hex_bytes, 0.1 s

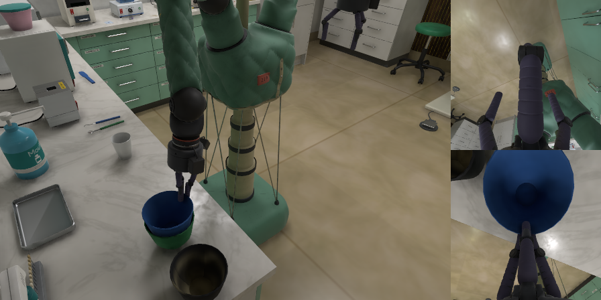R -109 568 545, -11 98 -19, -99 -13 -9, 7. L 341 293 884, 0 100 0, -81 0 -58, 102. Camera 682, 0 61 79, 100 0 0

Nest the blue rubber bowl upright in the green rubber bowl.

800800800800800800FFF800800800800800800000
